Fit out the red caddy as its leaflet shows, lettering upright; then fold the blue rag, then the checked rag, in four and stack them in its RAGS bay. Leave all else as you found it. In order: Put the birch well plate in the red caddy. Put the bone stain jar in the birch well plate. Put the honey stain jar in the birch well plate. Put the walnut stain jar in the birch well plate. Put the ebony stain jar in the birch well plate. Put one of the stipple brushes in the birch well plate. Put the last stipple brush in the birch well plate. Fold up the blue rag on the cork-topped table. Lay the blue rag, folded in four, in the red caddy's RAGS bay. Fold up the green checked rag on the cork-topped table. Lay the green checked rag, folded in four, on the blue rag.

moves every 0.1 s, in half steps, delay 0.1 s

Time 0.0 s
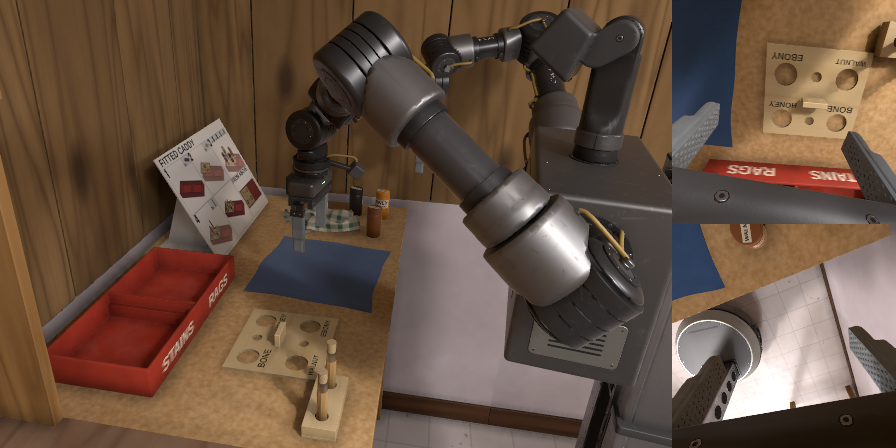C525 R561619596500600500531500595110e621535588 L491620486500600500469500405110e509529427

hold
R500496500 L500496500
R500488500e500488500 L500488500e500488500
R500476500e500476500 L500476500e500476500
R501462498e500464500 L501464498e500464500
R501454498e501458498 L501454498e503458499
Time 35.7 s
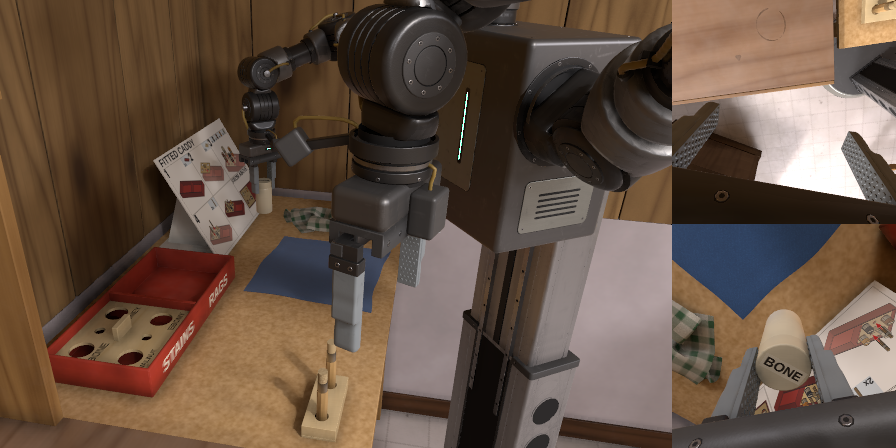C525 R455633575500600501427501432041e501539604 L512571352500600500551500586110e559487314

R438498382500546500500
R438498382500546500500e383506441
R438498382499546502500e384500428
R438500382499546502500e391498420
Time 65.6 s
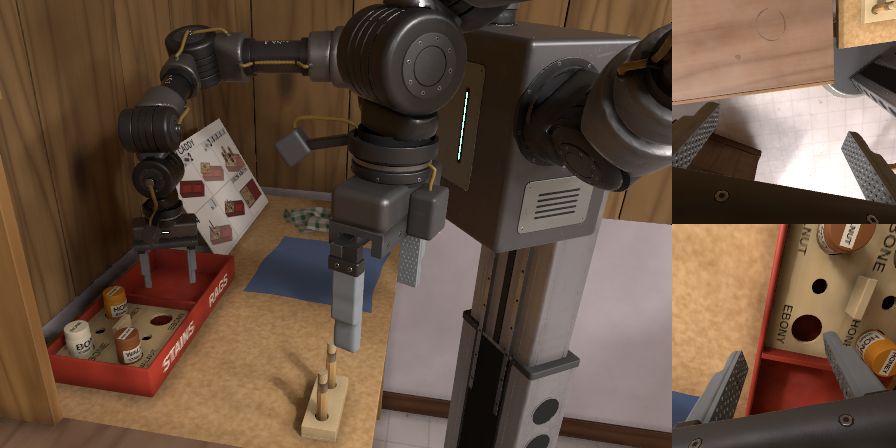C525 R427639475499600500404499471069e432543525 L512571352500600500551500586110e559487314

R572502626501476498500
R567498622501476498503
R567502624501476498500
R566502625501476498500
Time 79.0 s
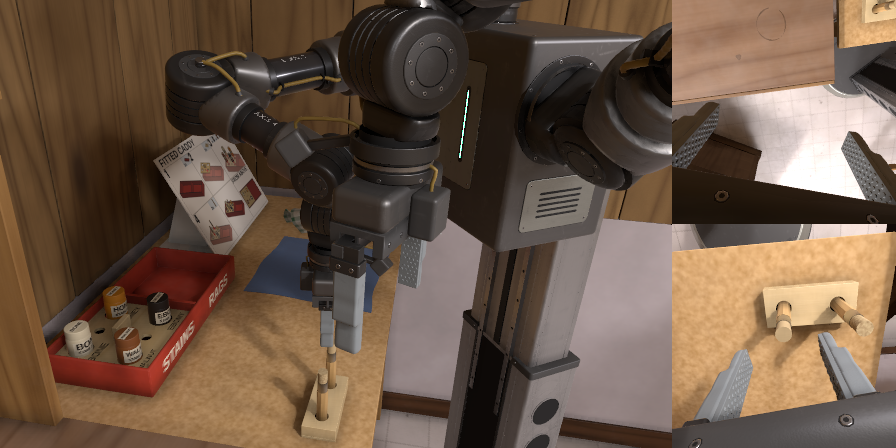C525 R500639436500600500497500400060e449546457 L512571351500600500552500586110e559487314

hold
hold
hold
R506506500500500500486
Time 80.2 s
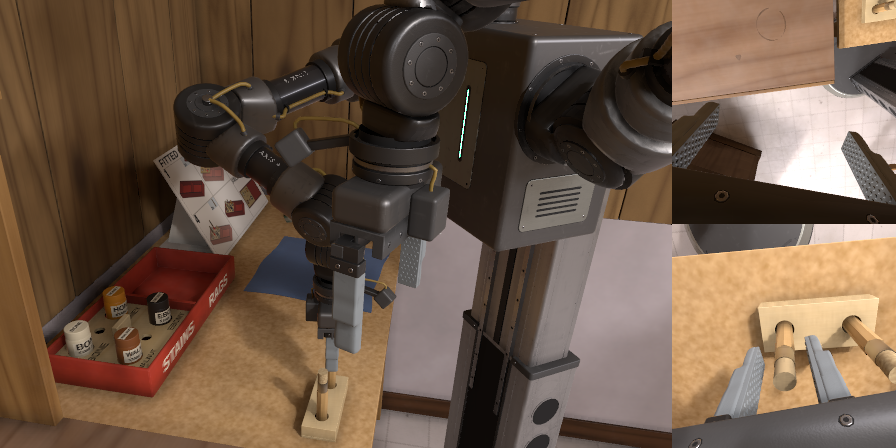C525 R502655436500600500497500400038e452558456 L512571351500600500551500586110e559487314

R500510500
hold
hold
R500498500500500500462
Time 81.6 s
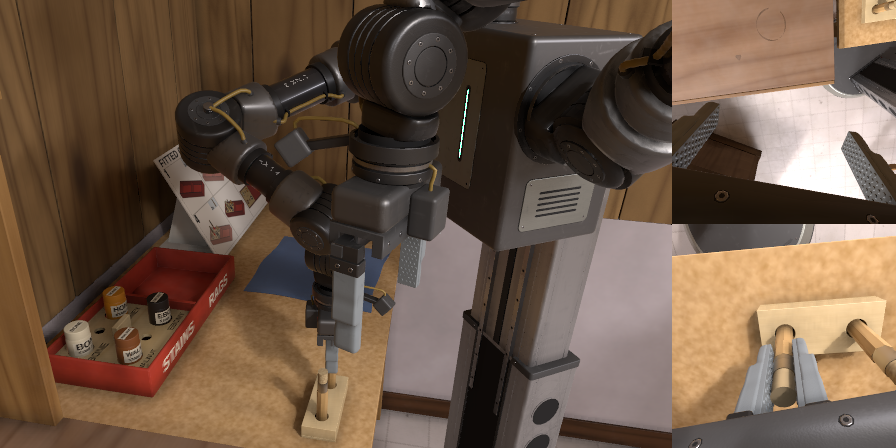C525 R502656436500600500497500400017e452560457 L512571352500600500551500586110e559487314

R497398503500498500500
R469408510500488500500
R433428520502476501500e457420557
R398460528501464498500e442442596
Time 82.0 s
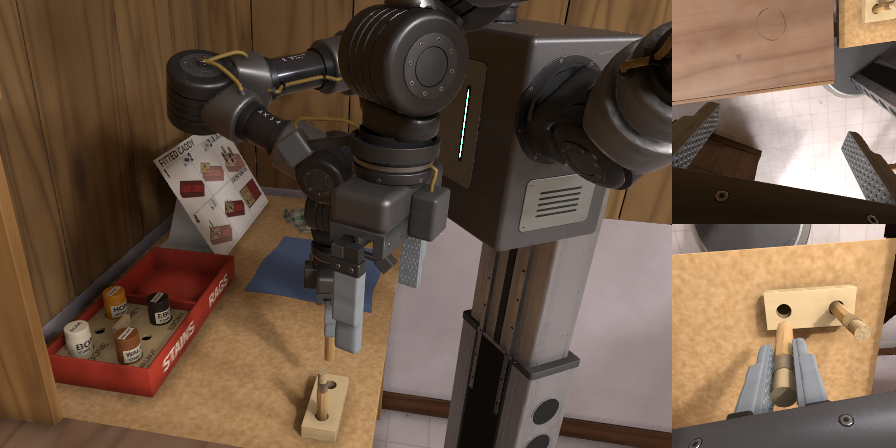C525 R500636436500600500500500400017e449543457 L512571351500600500551500586110e559487314

R377486532501456498500
R366500537501452498500
R364500536500450500500
R369500536499450502500
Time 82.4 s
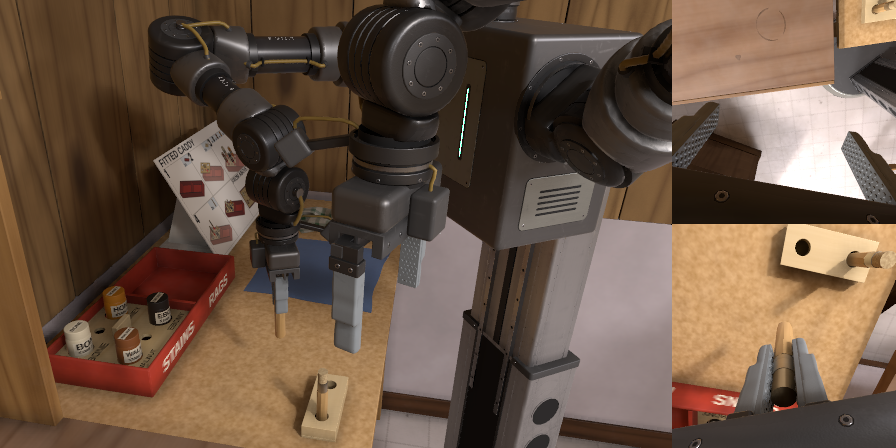C525 R476631443501600500529500404017e437535480 L512571352500600500552500586110e559486314

R368500533499450502500
R368500533499450502500
R365500535500450500500e493480564
R367500535500452500500
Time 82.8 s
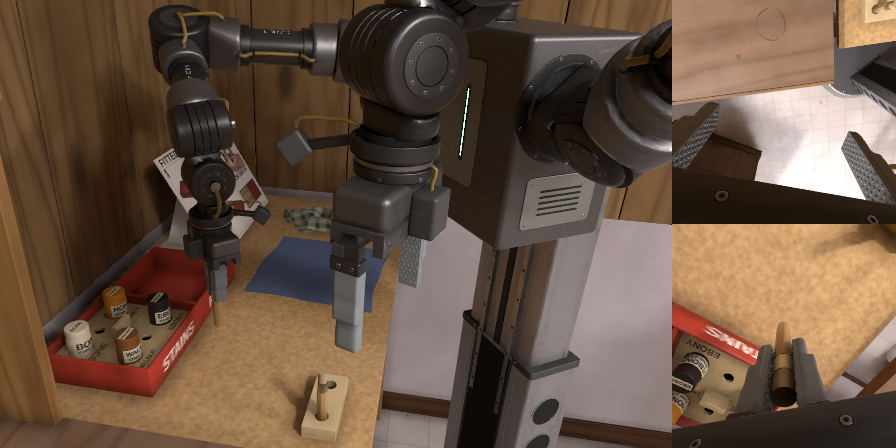C525 R449631450500600500561500421017e432532500 L512571351500600500551500586110e559486314

R367498535500452500500
R365500535499450502500
R368500533499450502500
R366500533499450502500
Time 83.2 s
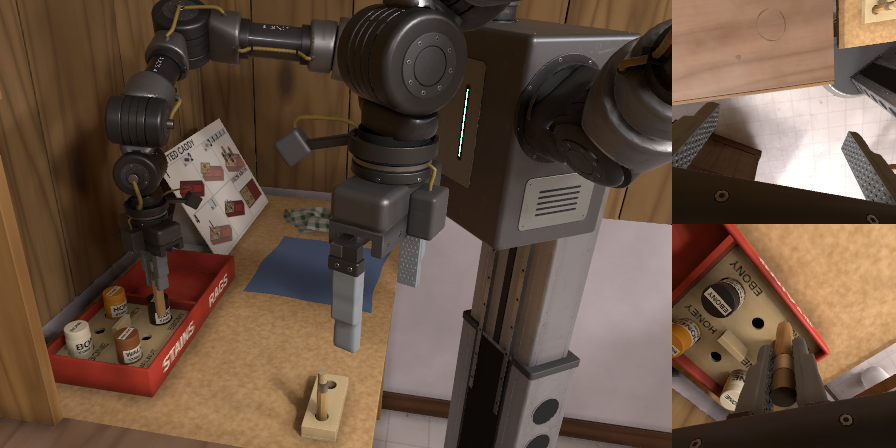C525 R421631457501600500584499446017e432530507 L512571352500600500551500586110e559486314

R372504533499452502500e500526483
R396532525499460502500e499556474
R429562518500472500500e501572462
R462568509500484500500e504570467
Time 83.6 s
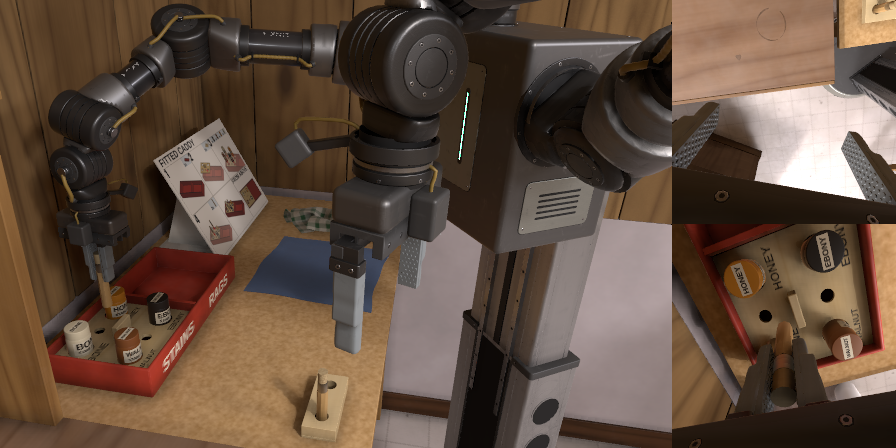C525 R395634464501600500597499476017e432535504 L512571351500600500551500586110e559487314

R489560502
R503534499
hold
R503502499
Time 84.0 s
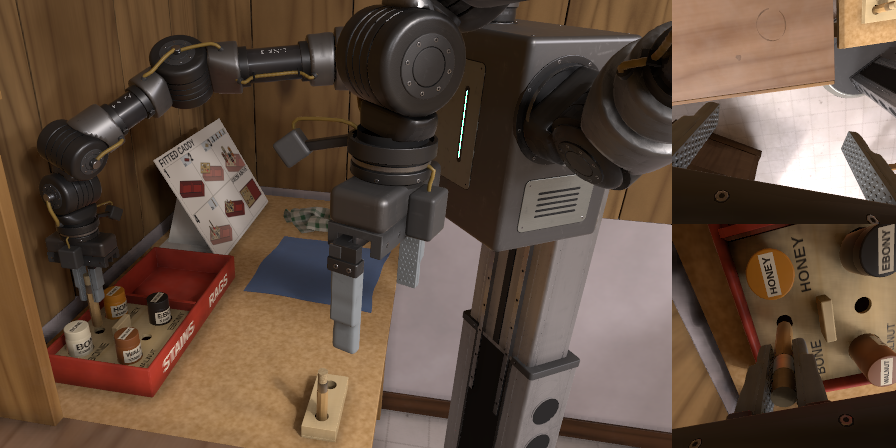C525 R390645465501600500599499483017e432546499 L511571351500600500551500586110e559487314

hold
hold
R502504501501500503500
R502508501
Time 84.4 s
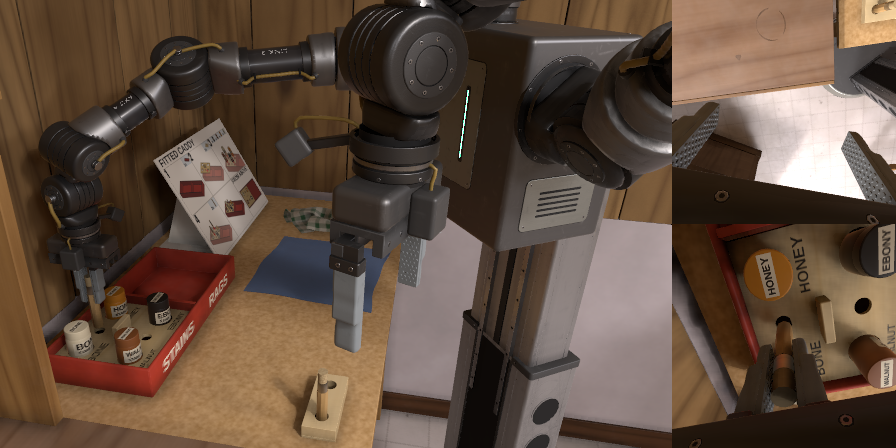C525 R390645465501600500599499483017e432546499 L512571352500600500551500586110e559487314

R502512501
R501514503
R501516503
R500518500
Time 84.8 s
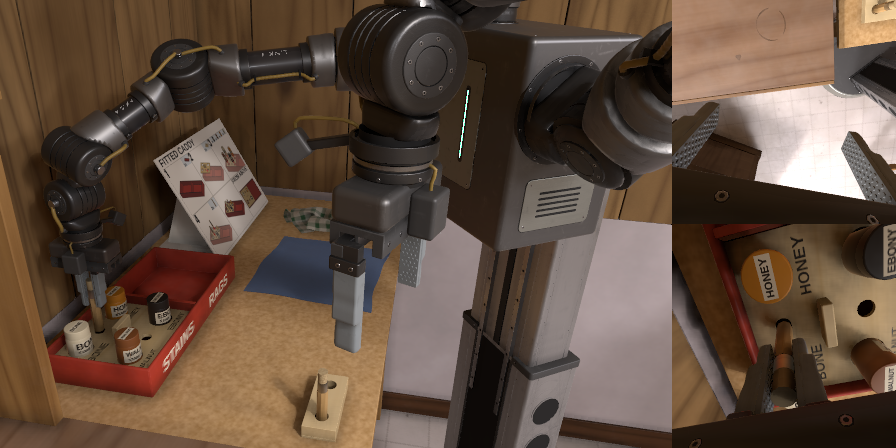C525 R390648465499600500599501483017e433547499 L512571352500600500551500586110e559487314

hold
R500504500
hold
hold
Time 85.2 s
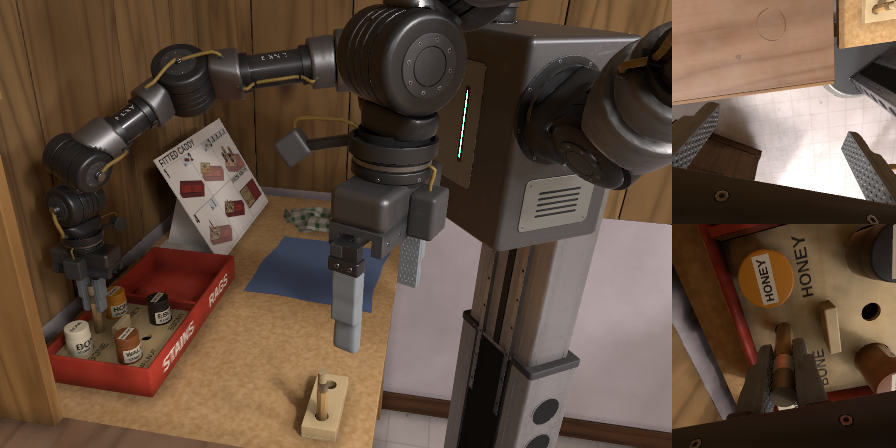C525 R390650465499600500599501483017e433549499 L512571351500600500551500586110e559487314

R501514498
R500528500
R500534500
R500528500
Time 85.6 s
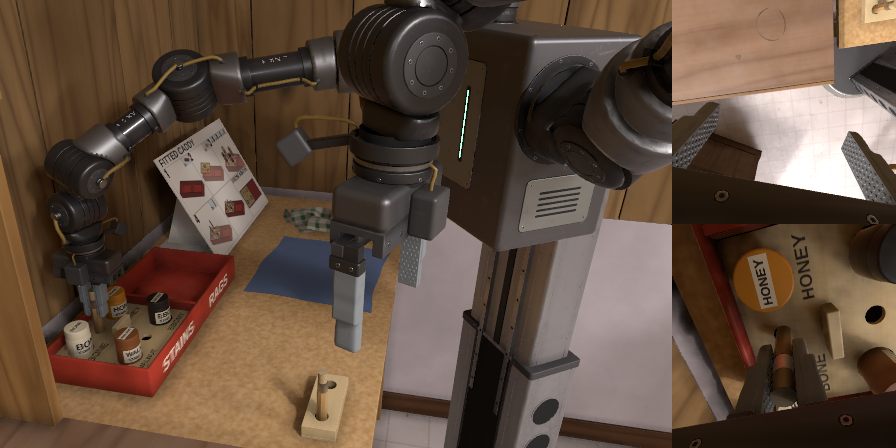C525 R390654465500600500599501483017e433551498 L512571352500600500551500586110e559487314

R500518500
R500508500500500500517
hold
hold
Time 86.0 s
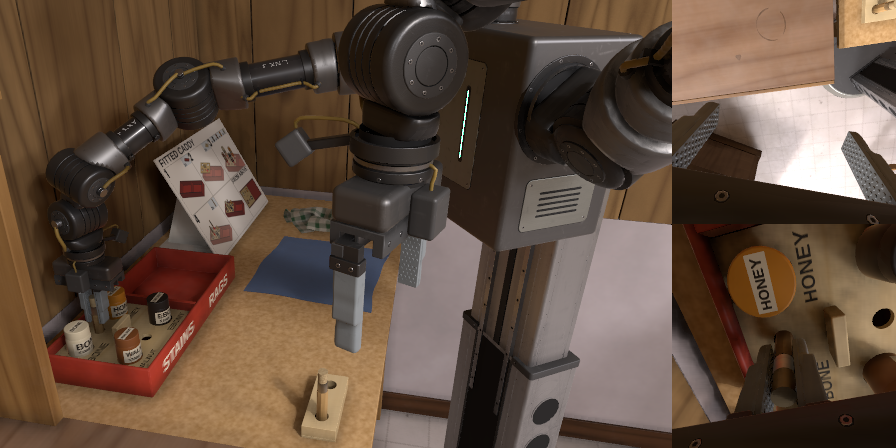C525 R390656465500600500598500483017e434554496 L512571352500600500551500586110e559487314

R500502500
R500494500
R500470500
R502444501
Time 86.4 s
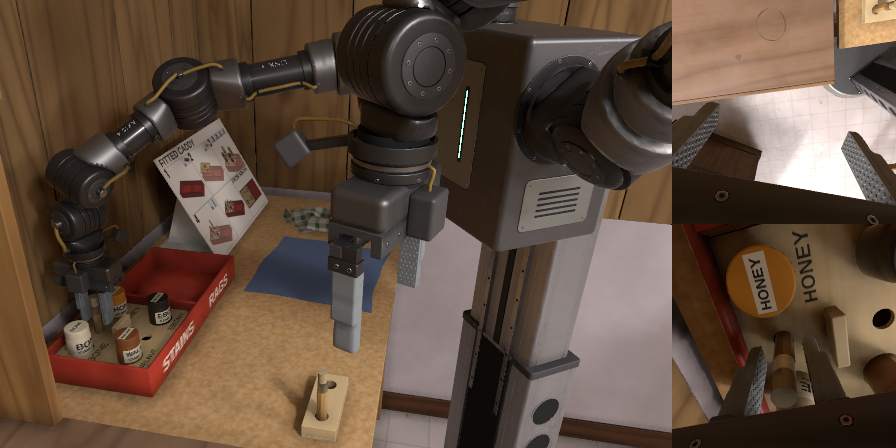C525 R390656465500600500599500483034e434555496 L512571351500600500551500586110e559487314

R502416501
R507404498500500500507
R535416486500502500500
R570442467501506498516
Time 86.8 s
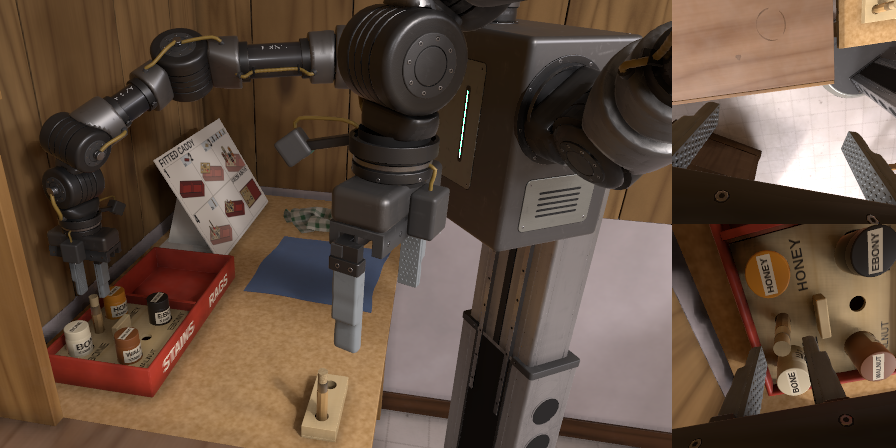C525 R391639465499600500598501483035e432543501 L512571352500600500551500586110e559487314

R599470454501506498500
R615486445501508498506
R622498443501508498500
R622500443501508498503
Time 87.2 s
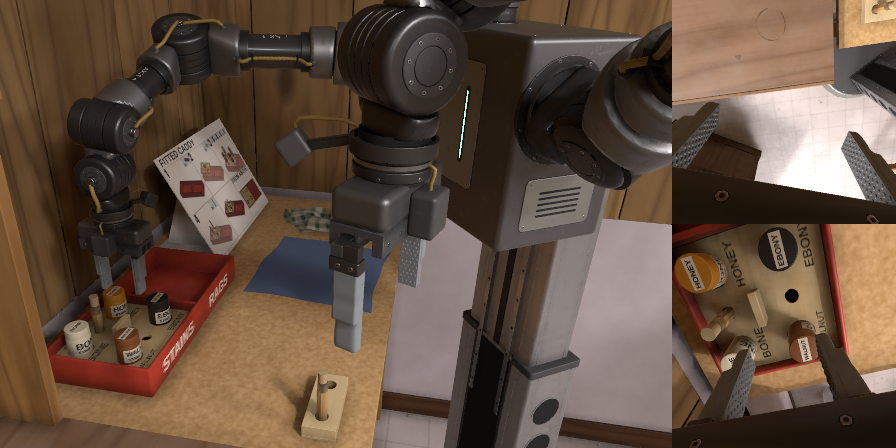C525 R412633455499600500597501478056e431536506 L512571352500600500551500586110e559487314

R619500445498508499500
R621498445498508499500e505504453 Le501500498
R622500443501508498500
R622500443501508498500
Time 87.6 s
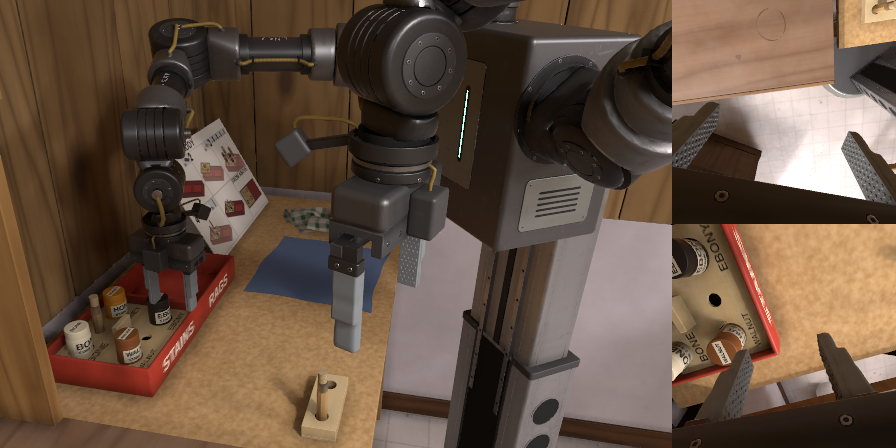C525 R437633443499600500596501472059e432538499 L512571352500600500551500586110e559487314

R623500442501508498500e519502415
R623498442500508500504e526486403
R621498445500508500500e531492401
R621498445501508498500e539508402
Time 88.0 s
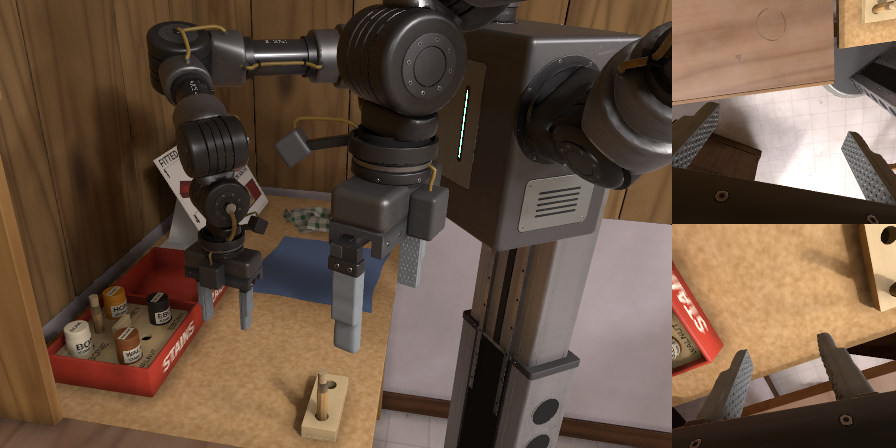C525 R462633431499600500594501467063e436537482 L512571351500600500551500586110e559487314

R622498443501508498500e550502397 Le501502498
R617500444500508500500e560488392
R606508450500506500500e562498404
R590518459500506500500e557518423
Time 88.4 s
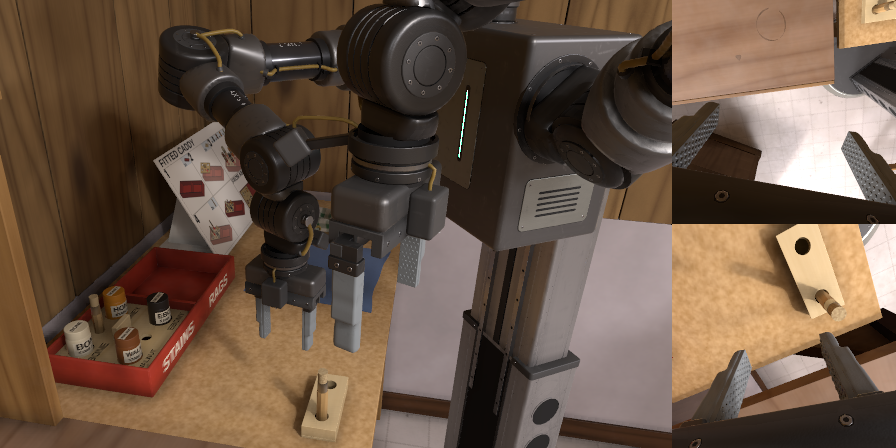C525 R487633420500600500592501461063e447537460 L512571352500600500552500586110e559487314

R562530472498504499503e540530451
R531536486
R510526497
R502508501501500498494
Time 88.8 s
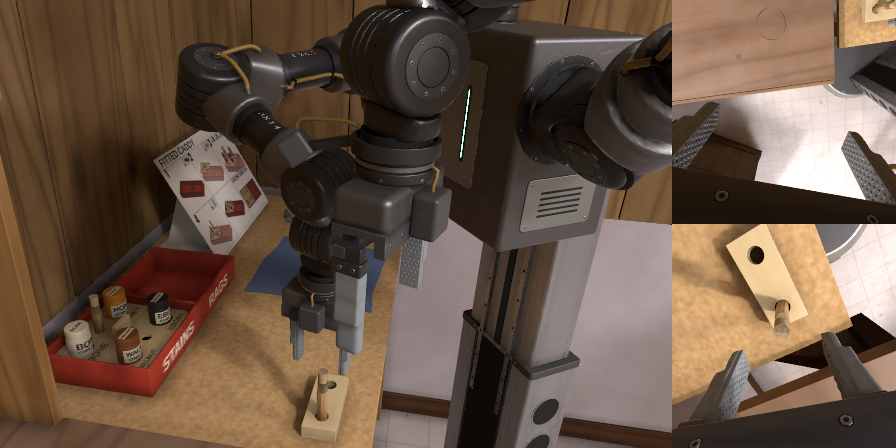C525 R498639415500600500591500459066e456542449 L512571351500600500551500586110e559487314

R499500502500500500500
hold
hold
hold
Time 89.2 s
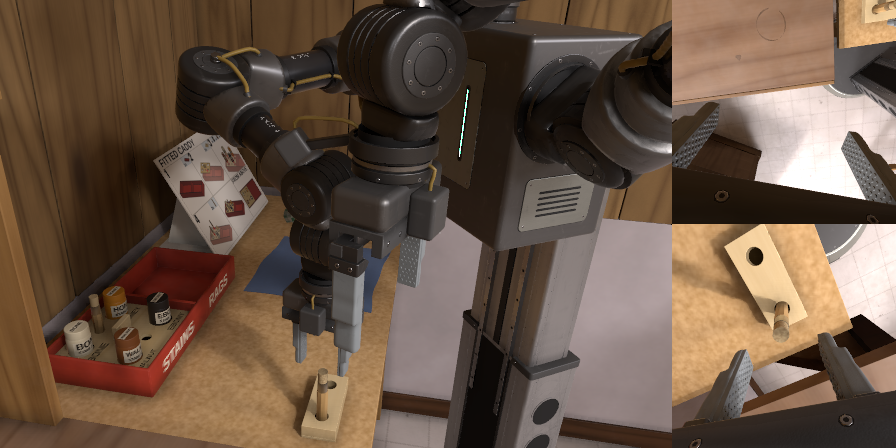C525 R498640415500600500591500459060e456543448 L512571351500600500552500586110e559487314

hold
hold
hold
R502506505500500500486
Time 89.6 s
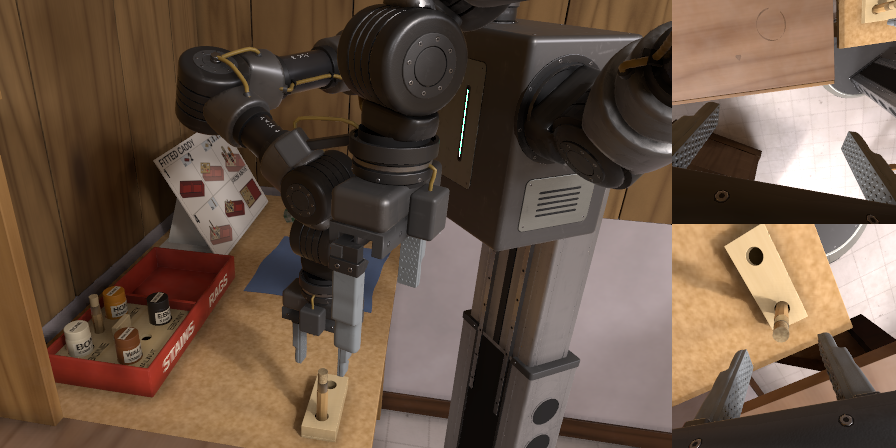C525 R498640415500600500591500459060e456543448 L512571352500600500551500586110e559487314

R503514510500500500478
R504528512
R503540510
R502552507
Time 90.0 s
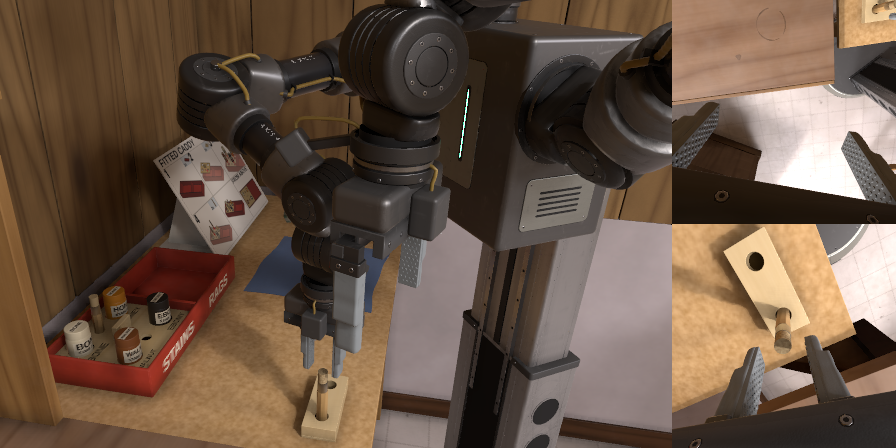C525 R499644417500600500591500459038e456545449 L512571351500600500551500586110e559487314

R501558503
R502556501
R500548500e503546508
R499528502
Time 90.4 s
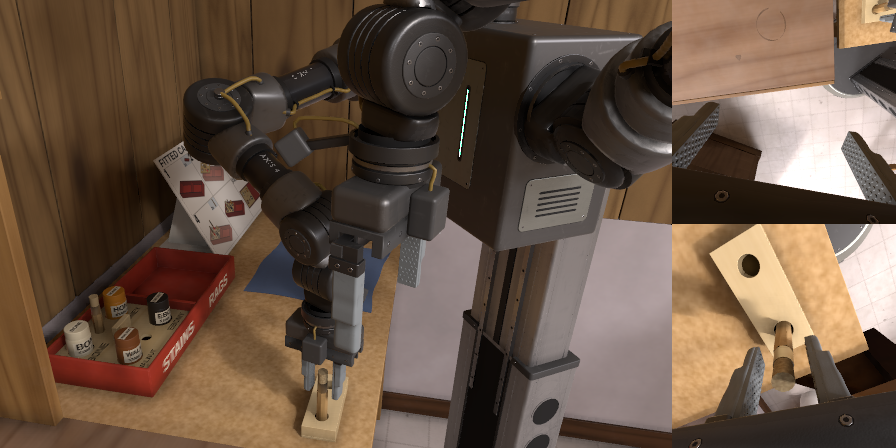C525 R499655417500600500591500459038e457555449 L512571351500600500551500586110e559487314

hold
hold
R500500500500500500462
hold
hold
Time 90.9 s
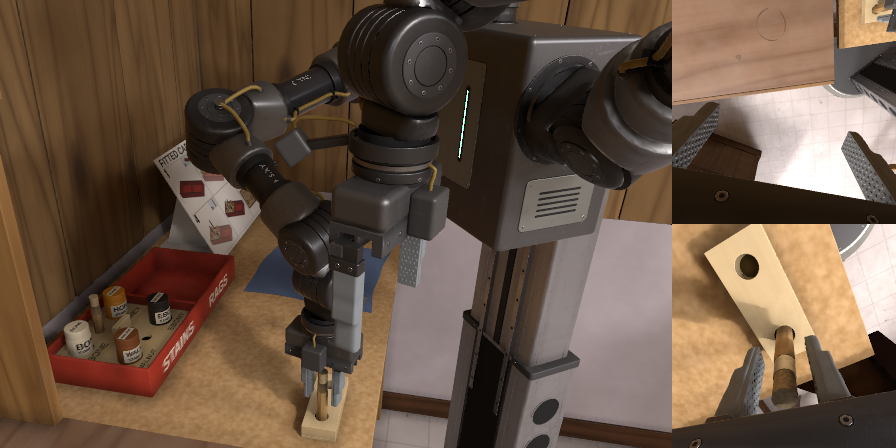C525 R499658417500600500591500459038e457558450 L512571352500600500551500586110e559487314

hold
hold
hold
hold
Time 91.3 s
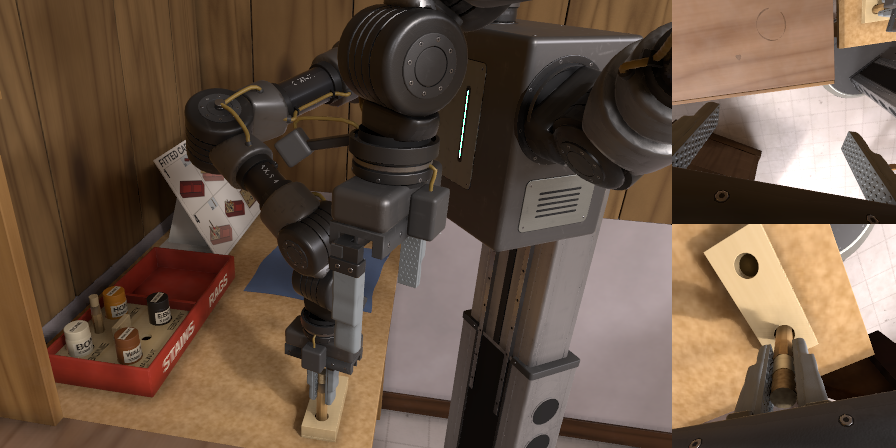C525 R499658417500600500591500459017e457558450 L512571352500600500551500586110e559487314

hold
R502472501
R502440501
R500412500
R495402502
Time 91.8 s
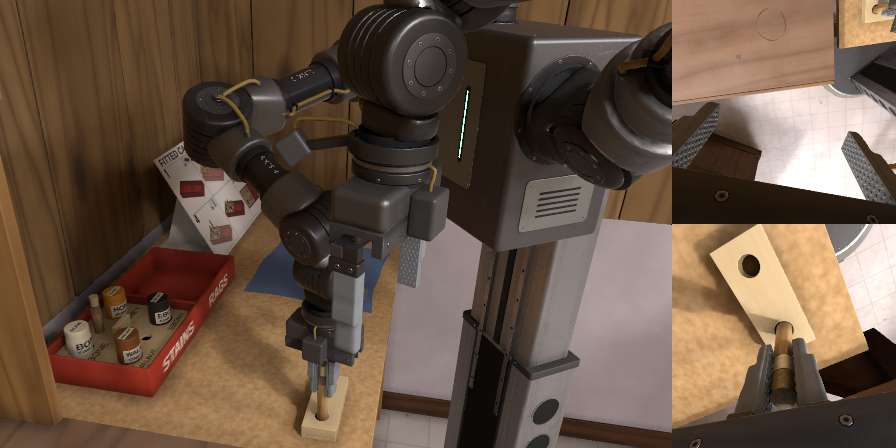C525 R499652417500600500591500459017e456554450 L512571351500600500551500586110e559487314

R476406512500498500500
R449424528501496498500
R417456544501494498500
R391484555501492498500
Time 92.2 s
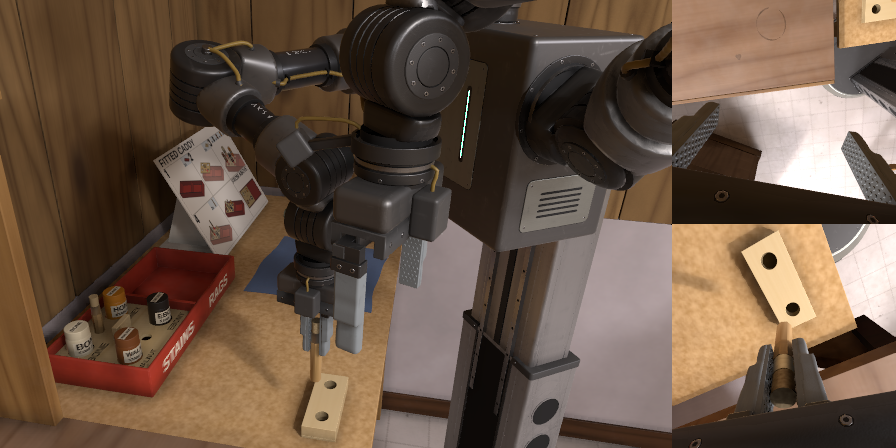C525 R494633420500600500592500461017e451540454 L512571351500600500551500586110e559487314

R380498562500490500500
R380500564500490500500
R382500562502490501500e460480600
R383500561501490503500
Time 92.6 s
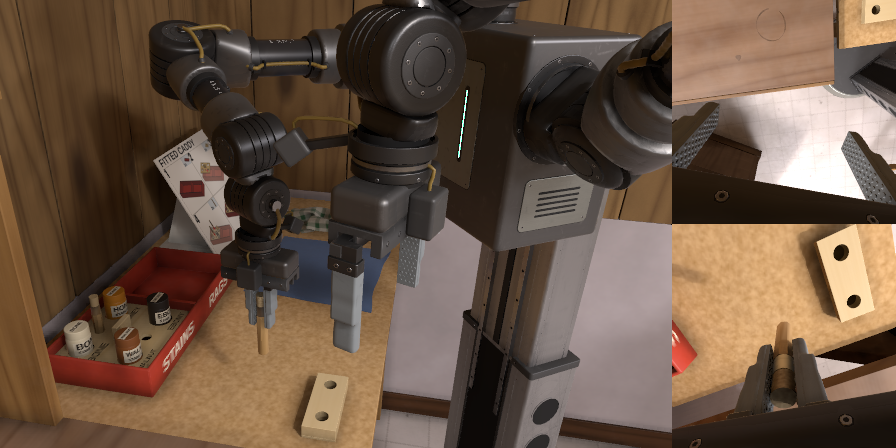C525 R471631432501600500594499467017e438536476 L511571352500600500552500586110e559487314

R386500559499490502500
R383500561500490500500
R380500562500490500500
R382500562500490500500
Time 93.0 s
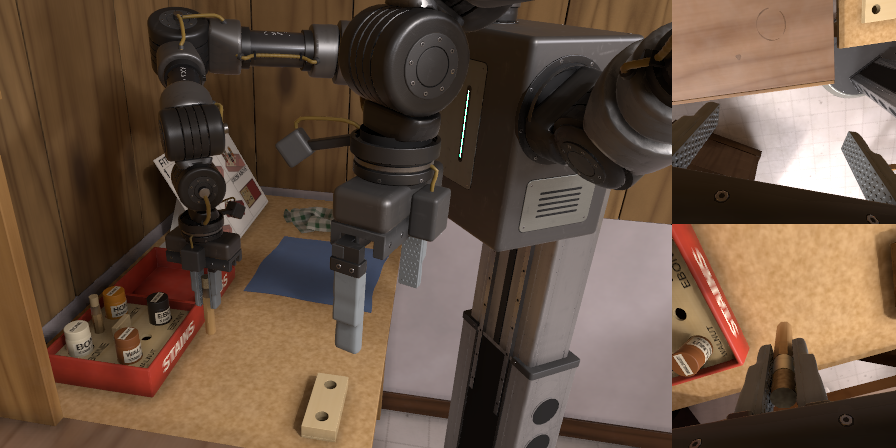C525 R446631444500600500596500474017e433533496 L512571351500600500551500586110e559487314

R383502561500490500500
R388506558499492502500
R411534548499494502500e499514525
R439560532499494502500 Le499498502
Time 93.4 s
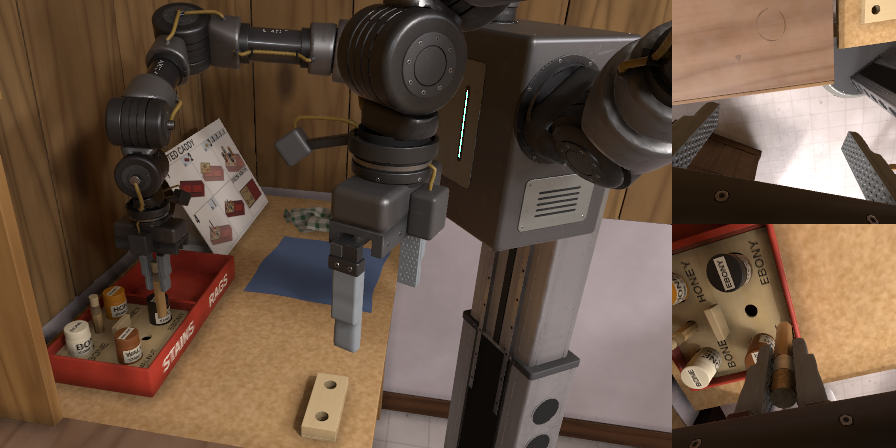C525 R422632457501600500598499480017e432532509 L512571352500600500551500586110e559487314

R471566515
R490552503
R503534499
hold
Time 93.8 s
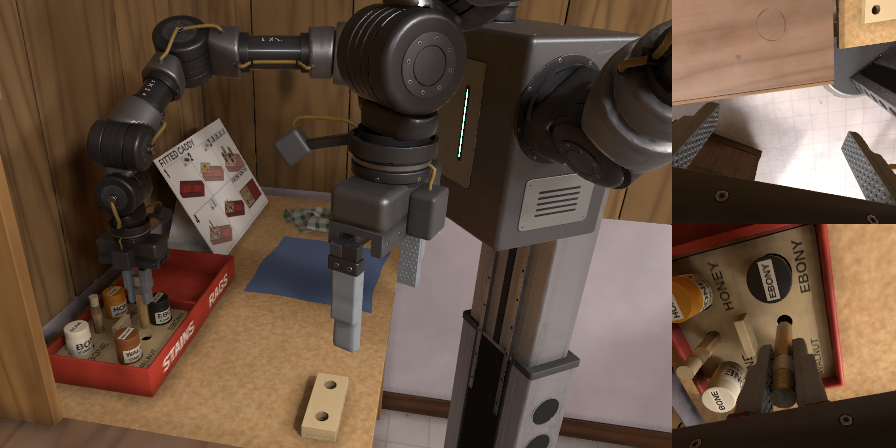C525 R414644461500600500599500483017e431539508 L512571352500600500552500586110e559487314

hold
hold
hold
R498504499503500499500
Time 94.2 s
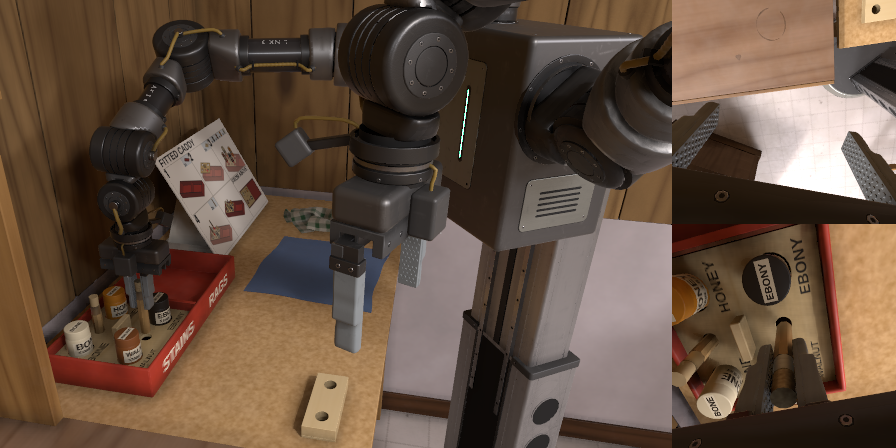C525 R414645461500600500599500483017e431540508 L512571352500600500552500586110e559487314

R499508497
R501510498502500501500
R503512499
R502516501
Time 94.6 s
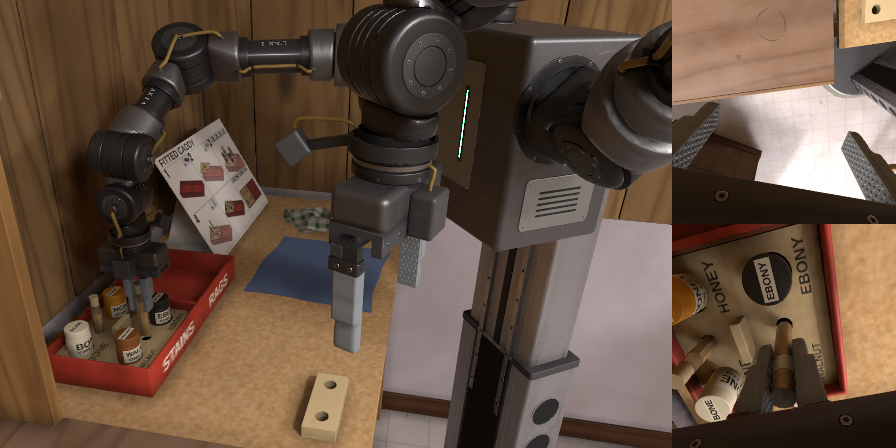C525 R414647461500600501599500483017e431541507 L512571351500600500551500586110e559487314

R499518502
R499514502
R500506500
hold
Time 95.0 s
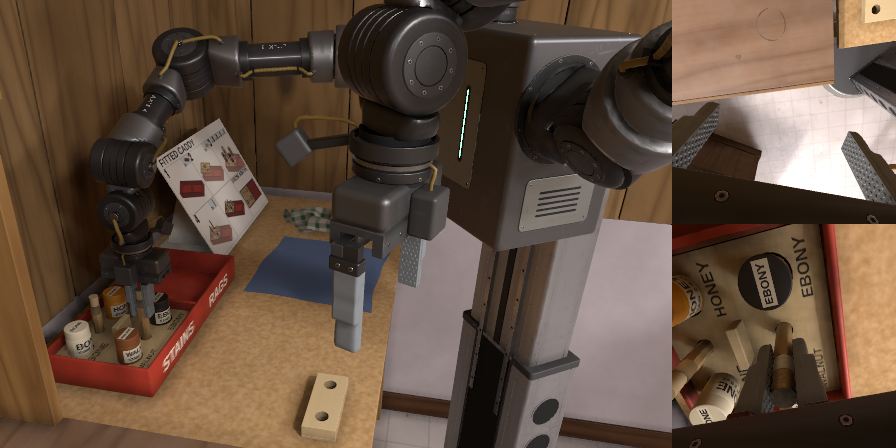C525 R414650461500600501599500483017e432543506 L512571352500600500551500586110e559487314

hold
hold
R500512500 L496510509500500500492
R500526500 L493520519500502500484
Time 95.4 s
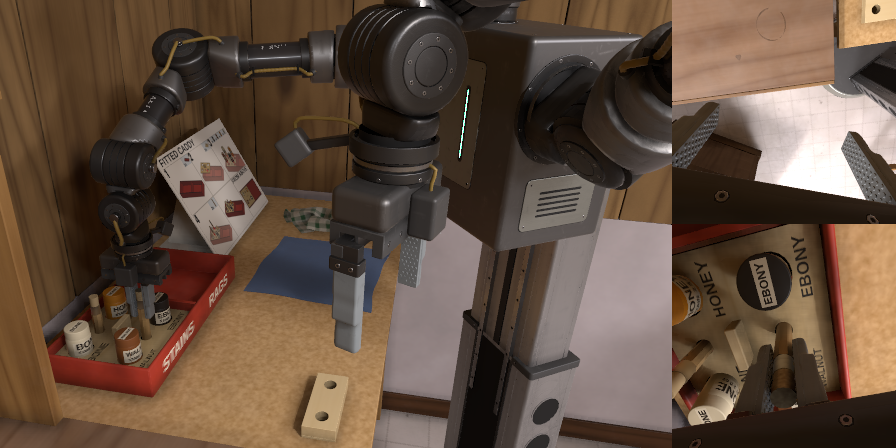C525 R414650461500600501599500483017e432543506 L512572352500600500551500586110e559487314

R500534500 L492524522
R499532502 L492524522500502500486
R500518500 L490530526500502500500
R500506500500500500517 L488534532500502500488
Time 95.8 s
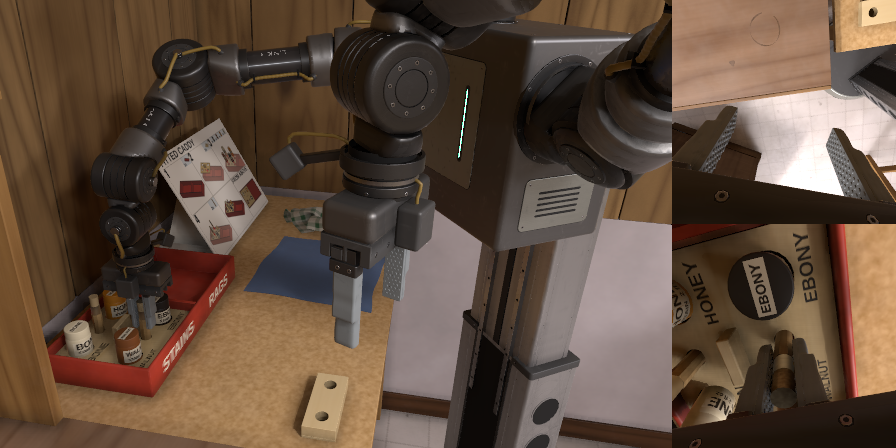C525 R414657461500600501599500483017e432548505 L510577356500600499553500585080e553488315

L487536534502504501500
R500496500 L487538534502504501487
R501474498 L488538536
R500446500 L488536536500502500487e445508522
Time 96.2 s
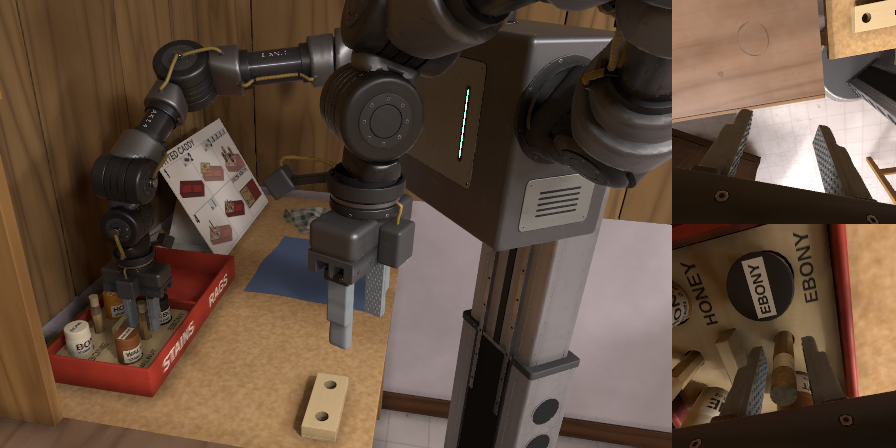C525 R414656461500600501599500483034e432548504 L507584363500600500554500584055e543490317

R500418500 L491536535500504500500e446508524
R503406503500504500500 L491538535
R512420502500518500500 L491540540500502500500
R522444504501534498504 L490544543500504500500
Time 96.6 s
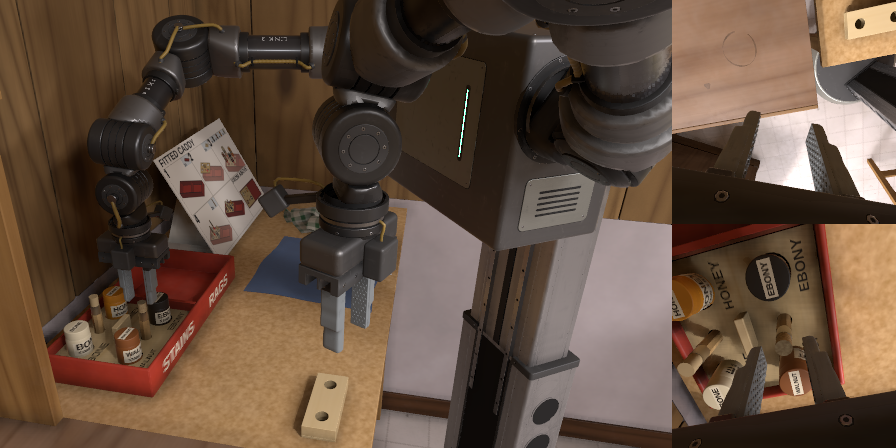C525 R414640461500600501598501480034e431538508 L505592371500600500556500583042e531492322

R528474506501548498500 L489546545
R528490506500558500506 L489546547501504503503
R532500506500564500500 L491546548501504503500
R535502505500564500500 L495548547500504500500
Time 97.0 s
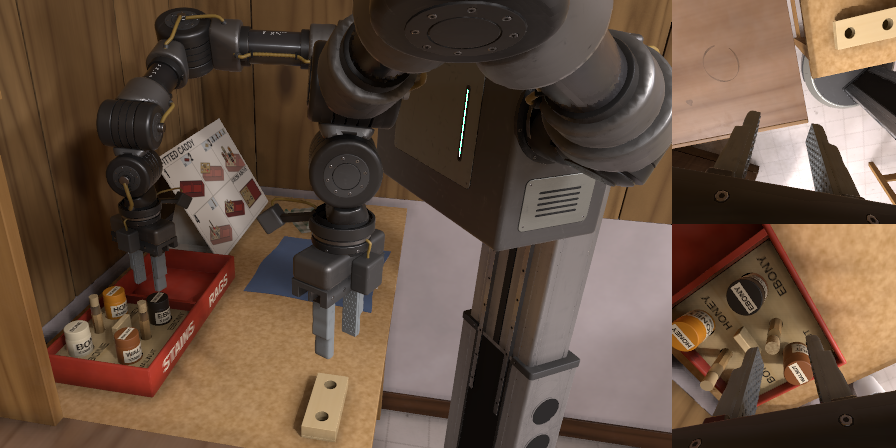C525 R420634462500600501585500447040e431535513 L503602380500600500558500581043e517499329

R537502505500564500500 L497548548500504500495e439536548
R536502507500564500500 L495550547502504501500e444538552
R536502507500564500500 L494548549505504504500e453544540
R536504507500566500500 L494548551507504509500
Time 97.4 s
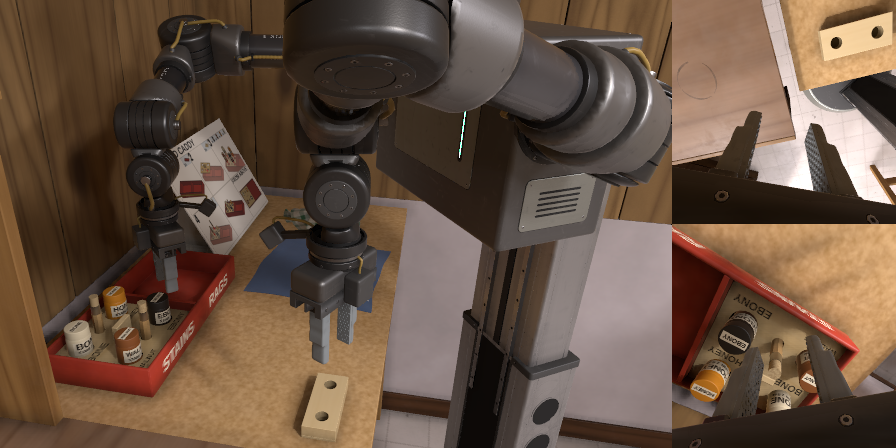C525 R427635463500600500552500415040e431538516 L502612390500600500561500580040e504506339

R538504506500566500500 L494548549508504512500
R538502506500566500500e501508509 L494550549508504512500
R538502506500564500500 L495546547509504510500
R537502505500564500500 L496544545509502510500
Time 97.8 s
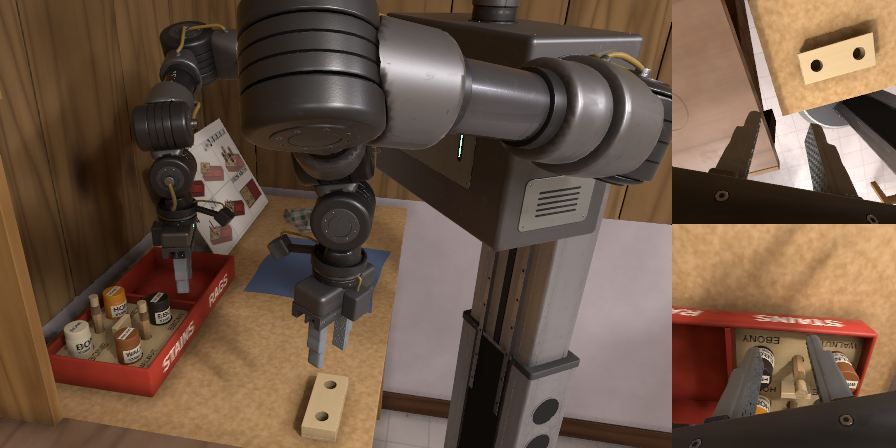C525 R435635464500600500507500400040e432540519 L500623400493600506563500578040e496518346

R534504506500564500500 L496542544510502512500
R532502506500564500500e500492496 L495542541510504512500
R530502505500562500500e498482493 L496532533507504509500
R528500504500560500500 L499524525506502507500
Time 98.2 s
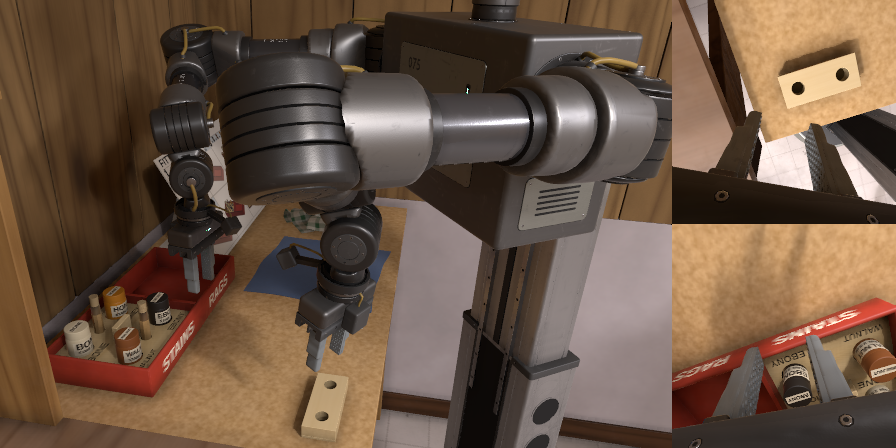C525 R442636466500600500463500407040e432542520 L499631409485598513565500576040e492531350

R526502505501548498500 L500520522504500506500
R520500503501536498500 L499518521504500506500
R512502502500520500500
L499504504
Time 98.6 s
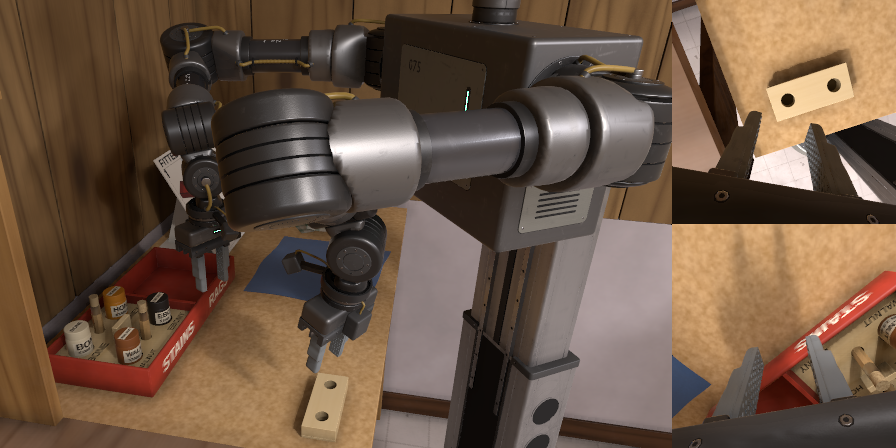C525 R446636467500600500435500424040e432541519 L499636414482597516565500576040e490538353

hold
hold
hold
B499500497
